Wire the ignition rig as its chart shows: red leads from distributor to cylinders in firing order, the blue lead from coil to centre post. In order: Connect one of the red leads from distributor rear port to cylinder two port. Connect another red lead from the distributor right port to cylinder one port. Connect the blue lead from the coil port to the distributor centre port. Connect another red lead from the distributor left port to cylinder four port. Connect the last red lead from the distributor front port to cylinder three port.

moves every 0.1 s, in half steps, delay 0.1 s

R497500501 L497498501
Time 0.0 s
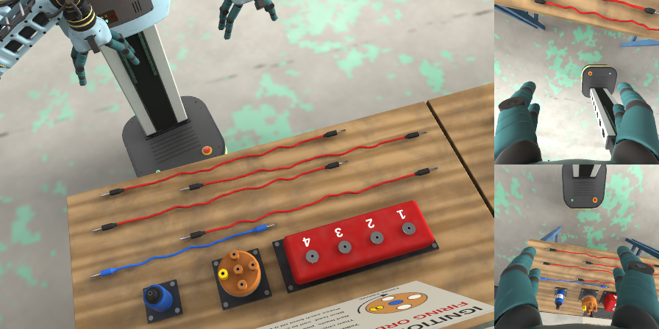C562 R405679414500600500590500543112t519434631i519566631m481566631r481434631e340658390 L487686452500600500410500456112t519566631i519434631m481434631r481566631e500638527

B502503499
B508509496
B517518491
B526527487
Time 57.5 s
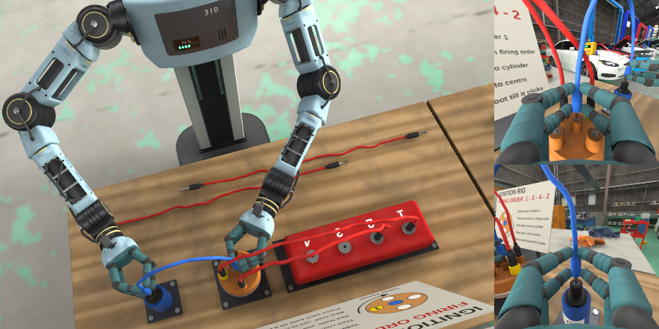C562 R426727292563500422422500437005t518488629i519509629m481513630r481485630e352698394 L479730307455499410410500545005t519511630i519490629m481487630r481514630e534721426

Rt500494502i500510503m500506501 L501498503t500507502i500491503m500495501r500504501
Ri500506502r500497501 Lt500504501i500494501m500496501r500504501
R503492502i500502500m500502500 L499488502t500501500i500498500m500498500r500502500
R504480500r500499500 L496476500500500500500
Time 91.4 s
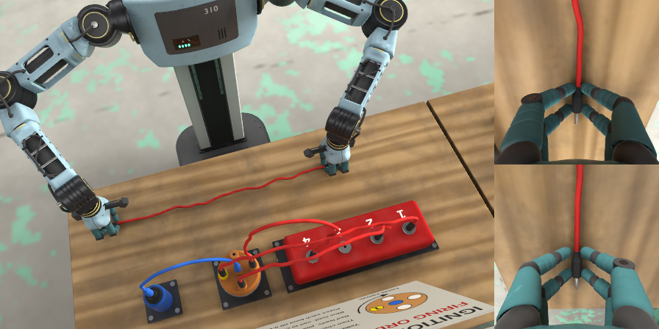C562 R386764342500600499526499404007t518488629i519511628m481513629r481486629e342689403 L544764386500600500473500596005t519513628i519491628m481487629r481514629e575692453

Rm500486494 Lt500500501i500502500m500505499r500494499
Rr500515494 Lt500495499i500509497m500512496r500488496
Rt500506498i500490496m500485494 Lt500493497i500513494m500515494r500485494
Lt500492497i500512495r500484494
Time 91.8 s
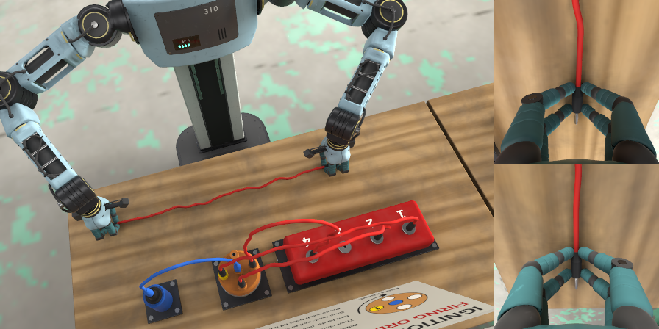C562 R386764342499600499526499403004t518489629i519510628m481513629r481486629e342690402 L545764386500600500473500596006t519513629i519491629m481487629r481514630e575692453

Li500512495
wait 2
R512486500501504487500 L501486491490494508500
R522470501499508474500 L501462482481488517500
R541456501497512466500t500507498 L500440468472480523500m500515494
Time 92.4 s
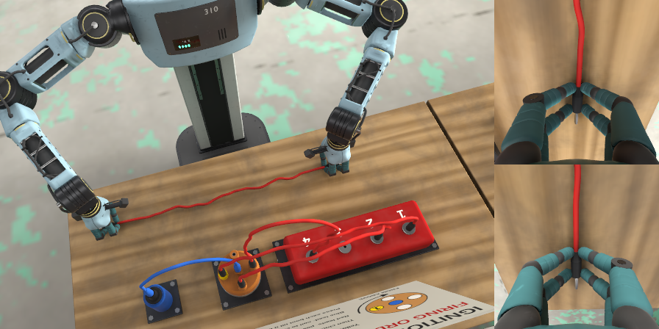C562 R388762342505600499524498403004t518489629i519510628m481513630r481486629e341689403 L545762384497600496470503595005t519513629i519492629m481487630r481514630e576691455

R552452502496514463500 L500428461470478527500
R562456501497514461500r500516495 L499428451469474526500
R568458498496514459500t500507497i500489495m500484494r500516494 L501432443470472524500
R573460494496514459500 L500440440470470524500
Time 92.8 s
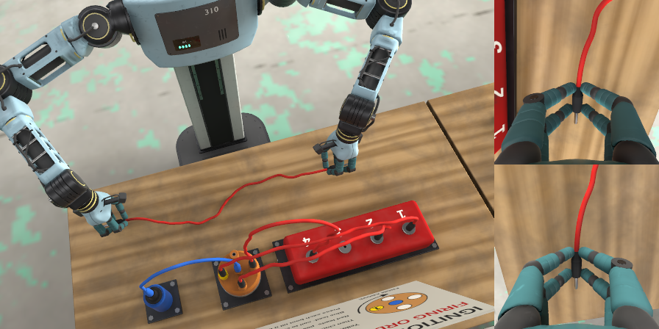C562 R396755342524597496516492402004t518490629i519510629m481513630r481486630e339686405 L544751377485597480458513590005t519513629i519492629m481487630r481514630e577688459

R576460493496514459500r500517493 L501448443470470524500
R577462492496512459500i500488495e502496497 L501454447469470521500e504490509
R575462491496512459500 L501460450469468521500
R573464490496512459500 L499464453471468522500
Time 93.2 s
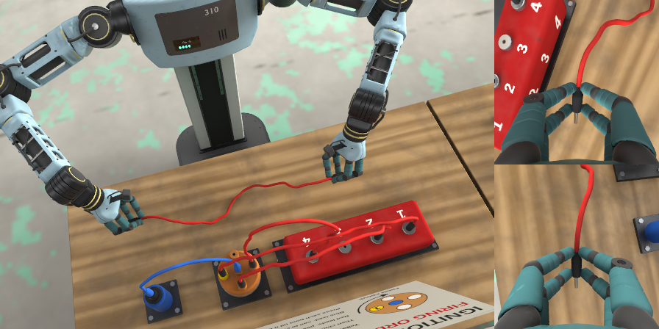C562 R411748340548587491505488401004t518490629i519510629m481513630r481486630e339686405 L544742365478588458438521576005t519513629i519492629m481487630r481514630e578686461

R574464488496510459500t500508497m500483493 L501466454471468522500
R575466486496510459500 L500468456471470522500
R576466484496510459500 L501470459469470521500
R577468483496510459500 L502472462468472523500
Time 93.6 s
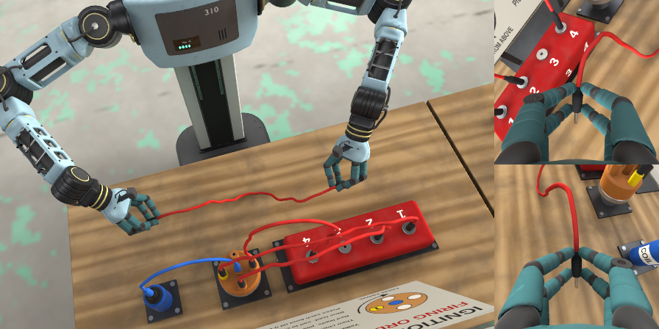C562 R423742338565575487496486401004t518490629i519510629m481513631r481487630e340687405 L544737358477578442424523561005t519513629i519492629m481487630r481514630e578686462

R578468481495510458500 L502472462465472524500
R579466479495510458500 L503476463464476525500i500512494
R580464475496510459500 L503478460464478525500
R583464472496512459500 L504480461464482525500
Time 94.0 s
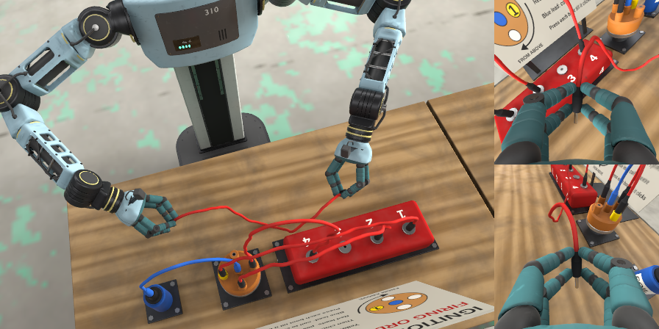C562 R437736334580557481487486402004t518490629i519510629m481513631r481487630e342691402 L545732350477562425413522544005t519513629i519492629m481487630r481514630e578687464

R585464469496514459500 L504482458462486526500
R587464465495516460500 L506486457462490526500
R588462461497518461500 L505492456459494527500
R587464458497520461500 L504496454459496527500
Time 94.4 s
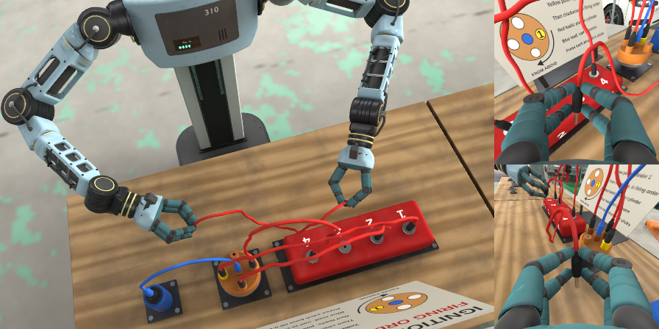C562 R451729328589537474477489403004t518490629i519510629m481513631r481487630e349699398 L545729342476540412407516532004t519513629i519492629m481487630r481514630e578691464

R585466454497522461500 L503502451461496528500
R579472456496522463500i500488495m500482492 L502508445461494528500
R573480459496520463500 L499518442463492527500
R561492466495518465500 L493528440470490524500
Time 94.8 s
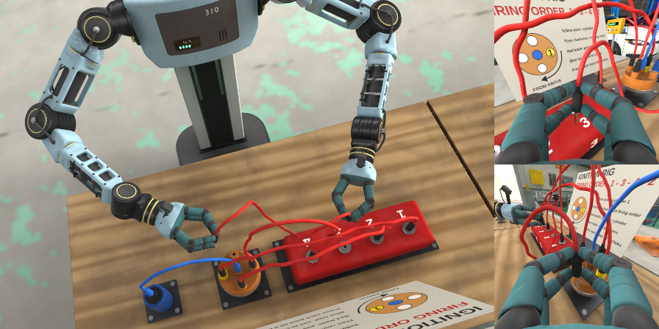C562 R466724320592516463464495407004t518490629i519510629m481513631r481487630e359709394 L546728333474515405404507528004t519513629i519492629m481487630r481514630e574700460

R547502474496516467500 L489534443477490519500
R529506487499512478500 L491526460486492513500
hold
hold
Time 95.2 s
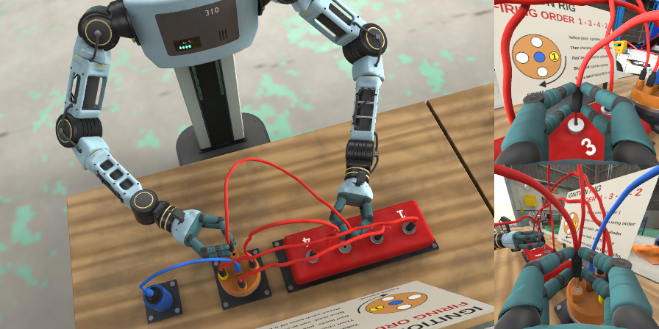C562 R474723315590500456456500410004t518490629i519510629m481513631r481487630e373722397 L545733323477499403403499523004t519513629i519492629m481487630r481513630e565712451

R501500503498502499500
Rr500517493
hold
R499498502
